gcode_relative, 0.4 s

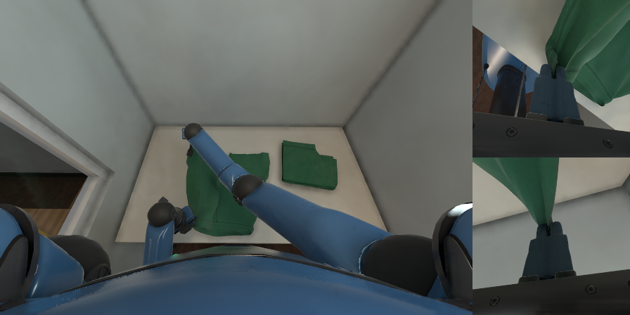R 674 222 202, 60 26 -76, -16 97 20, 3. L 256 184 145, 10 -15 -98, 55 -82 18, 3. Base. Head 0 57. Camera 100 1 879, 54 0 -84, 0 -100 0

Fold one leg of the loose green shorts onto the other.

T1 G91 G1 X2.7 Y-45.3 Z10.8 A-1.4 B1.5 C-0.6 S5.7
T2 G91 G1 X0.4 Y-35.5 Z5.4 A-1.4 B-0.5 C-9.4 S1.9
